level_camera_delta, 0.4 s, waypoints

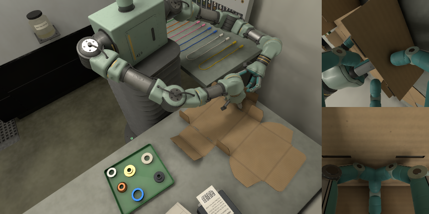R 310 864 638, 31 91 29, -25 -21 94, 0, tips 0 -6 131, 4 3 131, -6 3 132. L 333 794 657, -56 65 -51, 48 76 43, 48, tips 0 32 133, 28 -16 132, -28 -16 133. Base. Camera 869, -9 80 59, 99 12 0

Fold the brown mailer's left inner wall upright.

R500506500500500500522t500518484i476485472m526486472 L508505507504500496499t500498500i499500500m500500500 B500500500
